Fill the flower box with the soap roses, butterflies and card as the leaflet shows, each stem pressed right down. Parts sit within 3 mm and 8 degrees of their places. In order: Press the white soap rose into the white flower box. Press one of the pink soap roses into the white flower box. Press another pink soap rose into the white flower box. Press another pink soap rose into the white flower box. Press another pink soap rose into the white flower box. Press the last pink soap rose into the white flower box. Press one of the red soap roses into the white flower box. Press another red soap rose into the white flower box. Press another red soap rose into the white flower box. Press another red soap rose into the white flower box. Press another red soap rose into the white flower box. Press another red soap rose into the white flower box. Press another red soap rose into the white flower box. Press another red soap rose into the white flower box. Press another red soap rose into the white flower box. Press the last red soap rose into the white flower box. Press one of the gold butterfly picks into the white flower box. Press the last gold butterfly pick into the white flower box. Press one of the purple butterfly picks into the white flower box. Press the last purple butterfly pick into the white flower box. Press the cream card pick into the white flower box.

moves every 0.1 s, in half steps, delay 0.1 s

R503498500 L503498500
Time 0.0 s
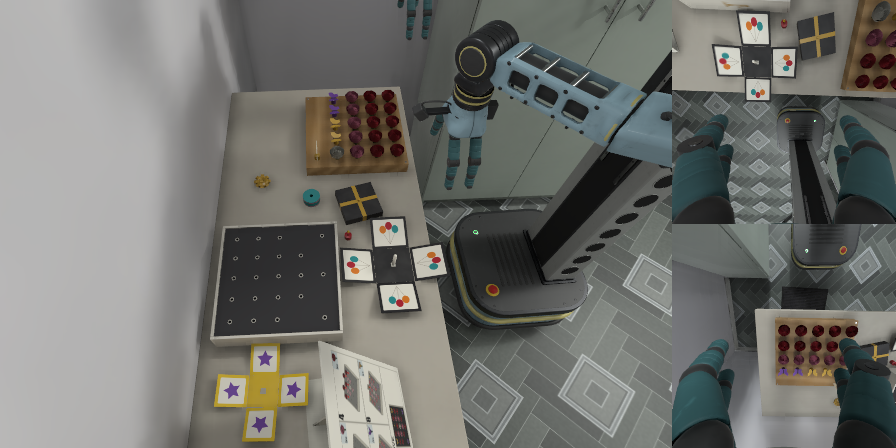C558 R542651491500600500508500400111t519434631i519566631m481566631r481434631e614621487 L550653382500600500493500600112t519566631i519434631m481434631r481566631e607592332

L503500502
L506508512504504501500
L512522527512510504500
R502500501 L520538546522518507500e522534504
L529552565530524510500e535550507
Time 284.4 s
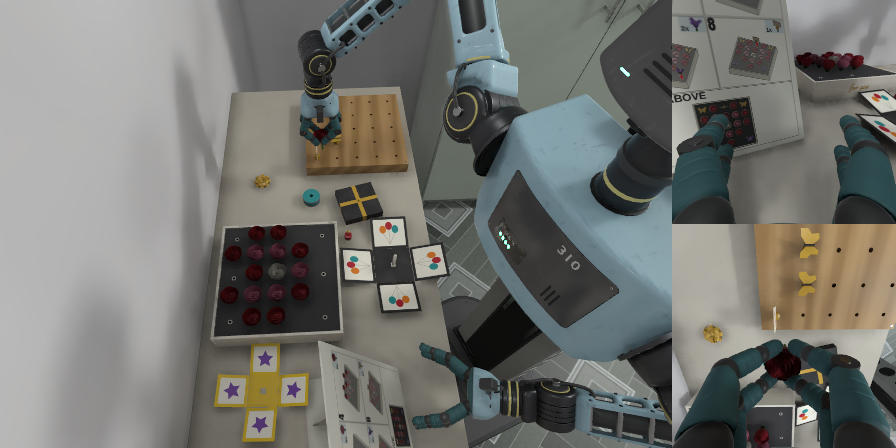C558 R485686422501600500600499505004t519491629i519512630m481506628r481487630e544588436 L536711290405526519520500598112t519566631i519434631m481434631r481566631e655665260

R479502376
R486500376
R496498376
R505496378
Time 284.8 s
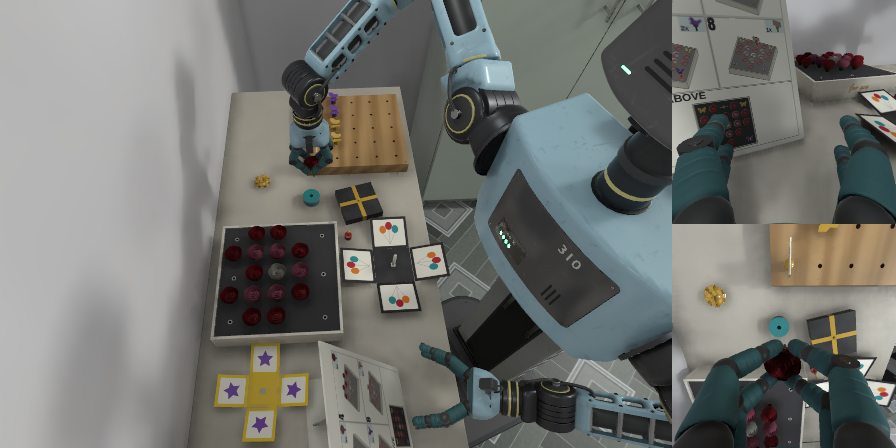C558 R481686401501600500600499505004t519491629i519512630m481505628r481488630e534594437 L536711290405526519520500598112t519566631i519434631m481434631r481566631e655664260

R512498376
R515500375500500500500
R515502388e433600499
R514502405499502502500e440546479
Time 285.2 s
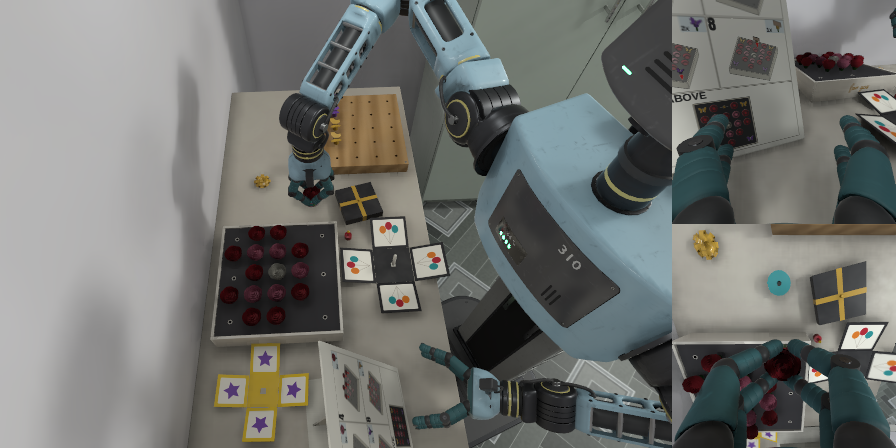C558 R483686382501600501600499506004t519492629i519512630m481505628r481488630e526603437 L536711289405526519520500598112t519566631i519434631m481434631r481566631e655664260

R516502414
R518502401
R519504386
R515512391
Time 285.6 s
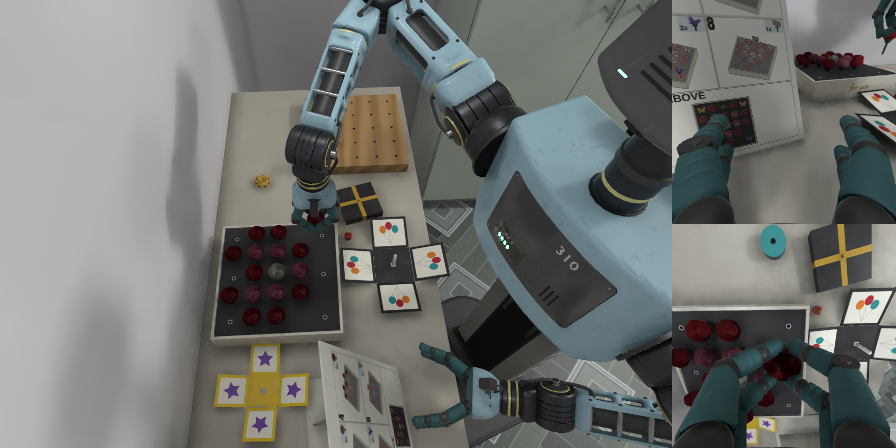C558 R485687366500600502600500504003t519492629i519511630m481505628r481488630e514604430 L536711290405526519520500598112t519566631i519434631m481434631r481566631e655665261

R512524408
R511536440496498499500
R507542468
R505538486
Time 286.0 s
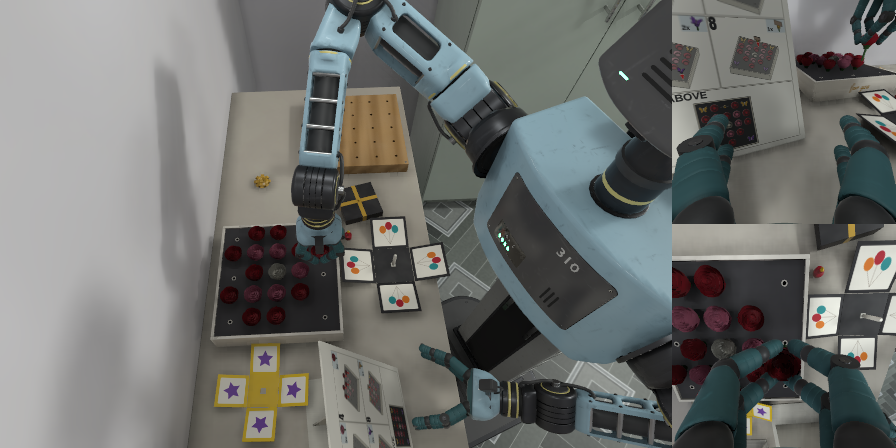C558 R488692349501600502600499505003t519492629i519511630m481505627r481488630e501596411 L536711289405526519520500598112t519566631i519434631m481434631r481566631e655665261

R501528496
hold
hold
hold
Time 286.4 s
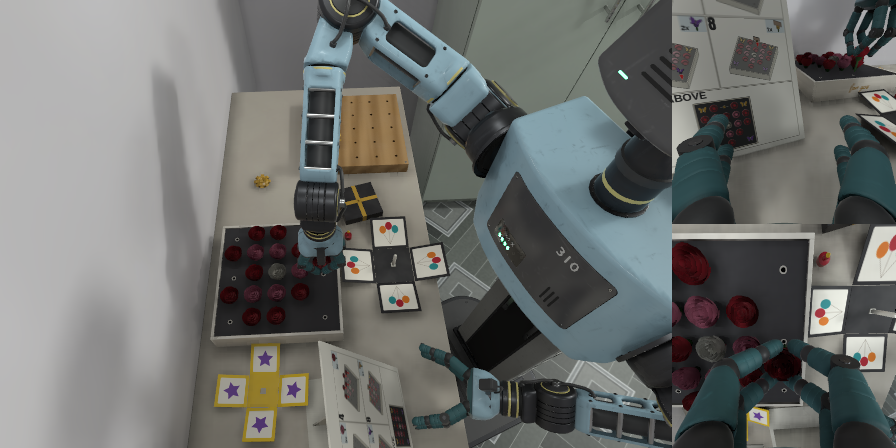C558 R488696348501600500600499505003t519492629i519511630m481505627r481488630e500597409 L536711289405526519520500598112t519566631i519434631m481434631r481566631e655665261

hold
hold
hold
R503500502
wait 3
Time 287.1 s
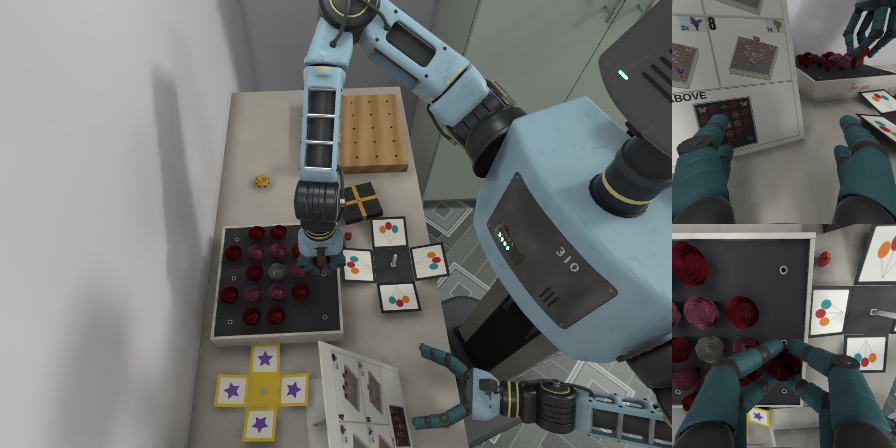C558 R488696348500600500600500505003t519492629i519511630m481505627r481488630e500597409 L536711289405526519520500598112t519566631i519434631m481434631r481566631e655665260

hold
R500502500
R500506500
R500508500
R502508501
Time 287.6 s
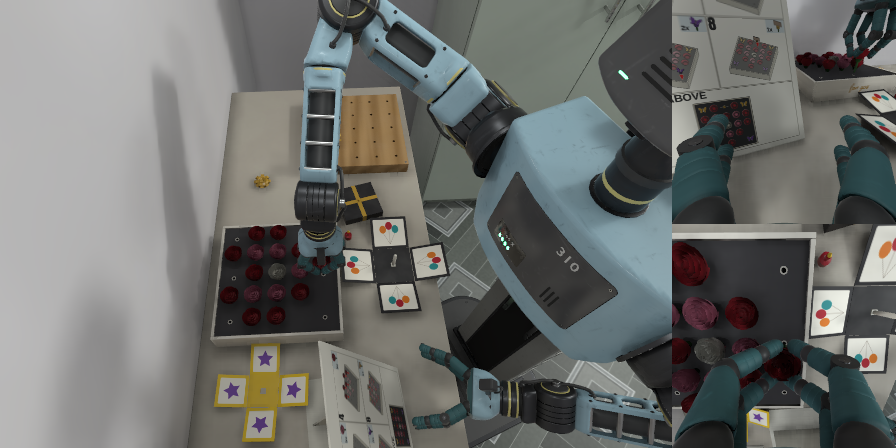C558 R488697348500600500600500505003t519492629i519511630m481505627r481488630e500597409 L536711289405526519520500598112t519566631i519434631m481434631r481566631e655665260

R503508500
R503506500
R501506498
R501506498
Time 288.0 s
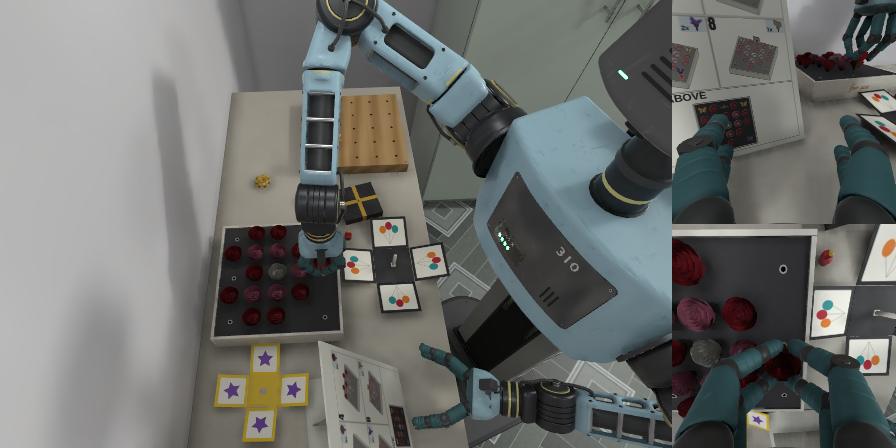C558 R488699348500600500600500505003t519492629i519511630m481505627r481488630e499598408 L536711289405526519520500598112t519566631i519434631m481434631r481566631e655665261

R501508498
R503508500
R502508501
R502510501
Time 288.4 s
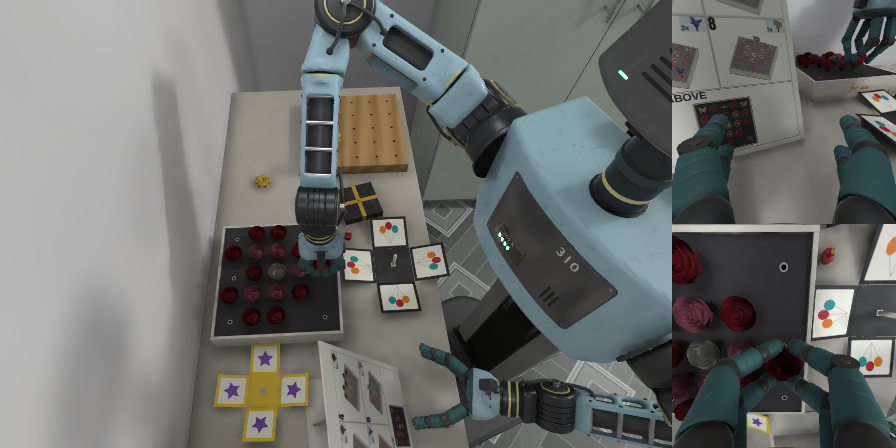C558 R488700348500600500600500505003t519492629i519511630m481505627r481488630e498598407 L536711289405526519520500598112t519566631i519434631m481434631r481566631e655665261

R500512500
R501514498
R503516500
R502514501
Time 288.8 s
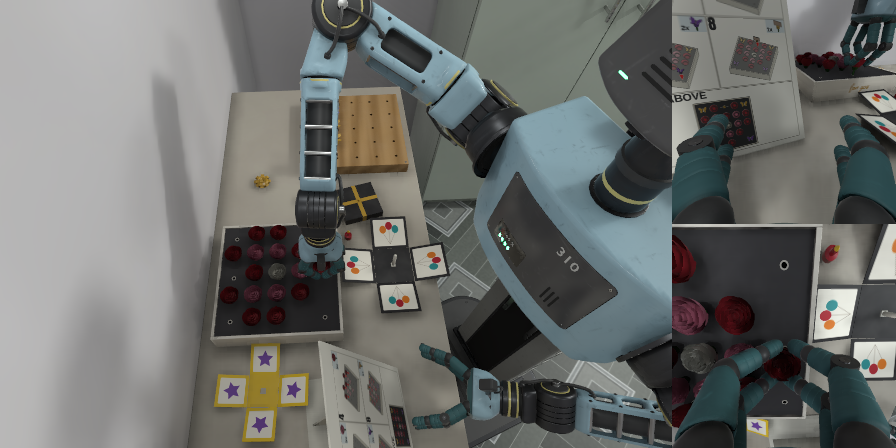C558 R488702348501600500600499505003t519492629i519511630m481505627r481488630e498599406 L536711289405526519520500598112t519566631i519434631m481434631r481566631e655665261

R502514501
R503512500
R502512501
R502510501
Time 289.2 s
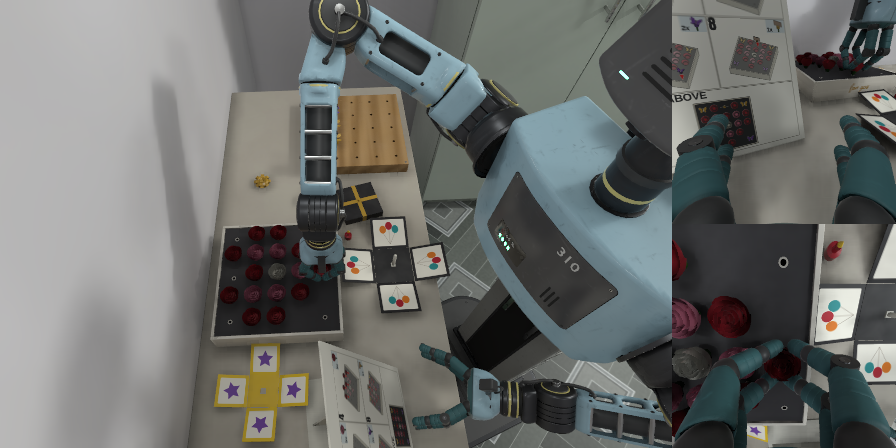C558 R488705348500600500600500505003t519492629i519511630m481505627r481488630e496600405 L536711289405526519520500598112t519566631i519434631m481434631r481566631e655665261

R502508501
R502508501
R499510502
R500512503
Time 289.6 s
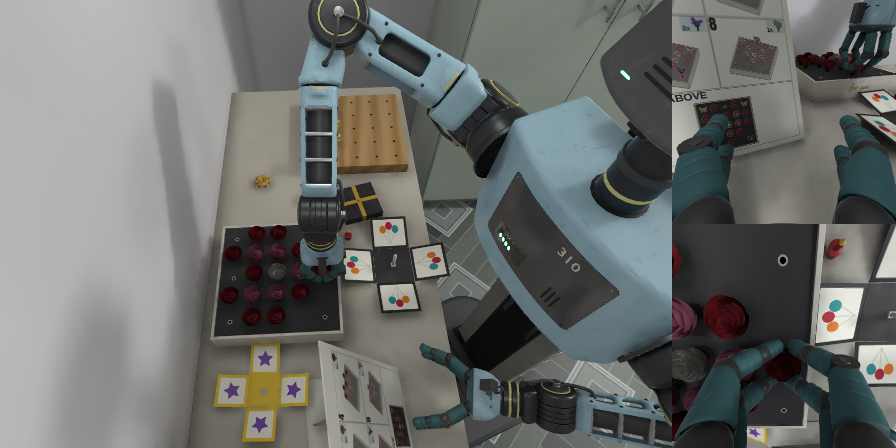C558 R488706348500600500600500506003t519492628i519511630m481505627r481488630e496600404 L536711289405526519520500598112t519566631i519434631m481434631r481566631e655665260

R499500502
Rr500509496
hold
hold
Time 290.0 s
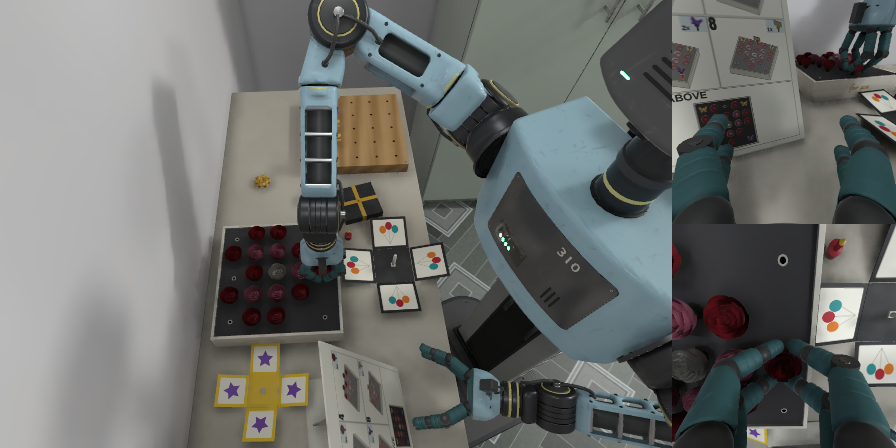C558 R488706348500600500600500505003t519492628i519512630m481505628r481489630e496600404 L536711289405526519520500598112t519566631i519434631m481434631r481566631e655665260

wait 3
Rt500497501i500495498m500501501r500504498
Rt500491502i500504500m500510502r500496500
Rt500487502i500510501m500516503r500490501
Rt500488502i500510501m500516503r500489501
Ri500509501m500513502r500491501
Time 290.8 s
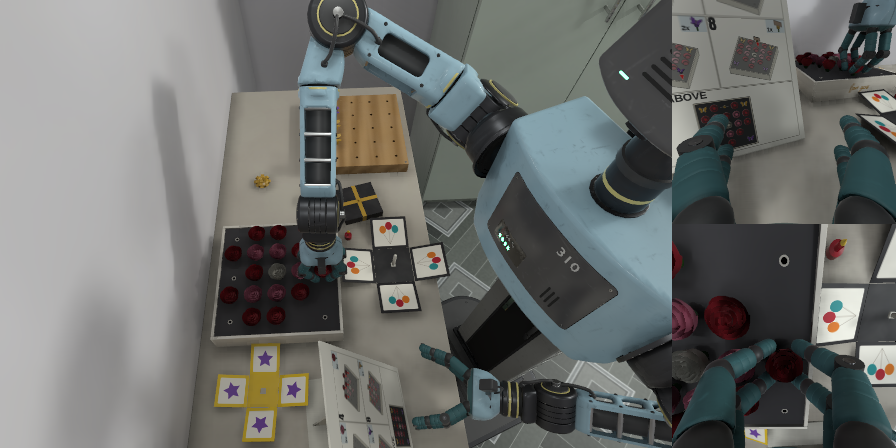C558 R488706348500600500600500505019t519482630i519517630m481515630r481483630e496600404 L536711289405526519520500598112t519566631i519434631m481434631r481566631e655665260

Rt500497501i500504501m500507501r500496501
Ri500501500m500501500r500499500
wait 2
R503486500
R503472500
